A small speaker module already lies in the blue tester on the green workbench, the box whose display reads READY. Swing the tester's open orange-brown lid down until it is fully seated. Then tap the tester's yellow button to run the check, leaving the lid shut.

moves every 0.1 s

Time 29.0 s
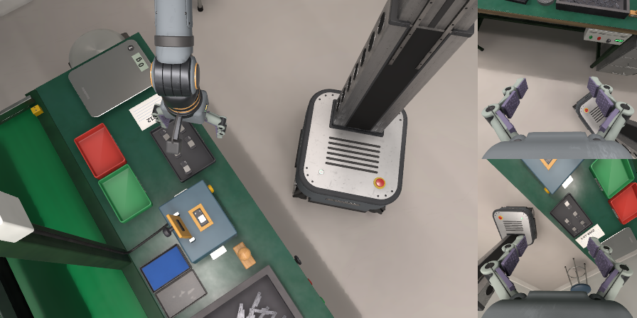C573 R472699331500600500402500520106e482593395 L654699263450573453430498572106e707642365

R501499501500500500460 L501499501
R499500496497502502460
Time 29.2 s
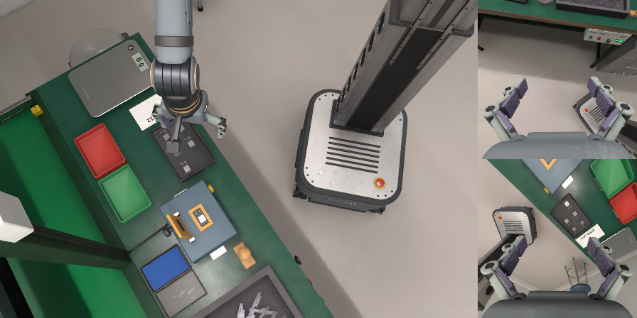C573 R472699331500600500402500520106e482593395 L654699263450573454430498572106e707642365

R496503487493505504460
R493506476489508507500
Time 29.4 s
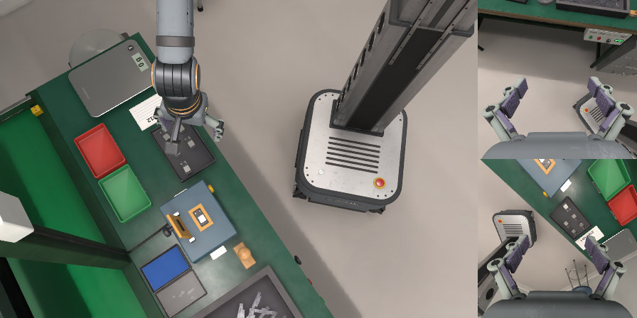C573 R471700329498600496403499522094e482595396 L654699263450573454430498572106e707642365

R492509467485511509460
R491510461482513510460
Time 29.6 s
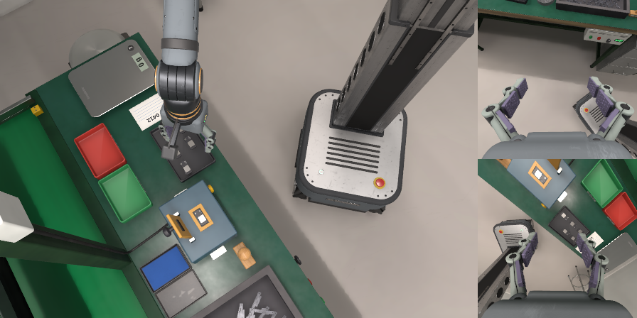C573 R469702323493599489404496528066e485604400 L654699263450573454430498572106e707642365

R489511458481514511462
R488510456480514511500
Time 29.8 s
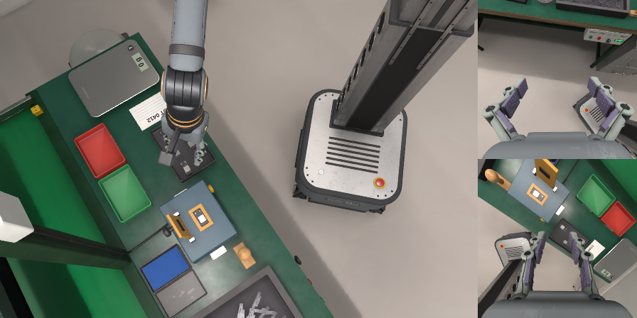C573 R467704317486597480407494536037e489614401 L654699263450573454430498572106e707642365

R488510456480515512500
R487509456480515512500
